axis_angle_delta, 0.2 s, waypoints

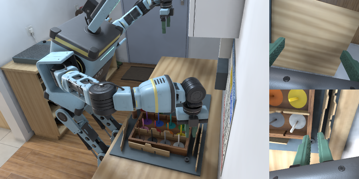R 641 -309 106, 0 0 -100, 95 31 0, 15. L 401 344 309, 0 0 -100, 0 100 0, 110. Base. Camera 700 -957 751, -33 77 -55, 94 33 -9

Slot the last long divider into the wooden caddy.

right position: 1.6 -0.5 -0.4; rotation: -0.05 -0.03 -1.00 9.0
left position: 0.0 0.0 0.0
base: 0.0 0.0 0.0
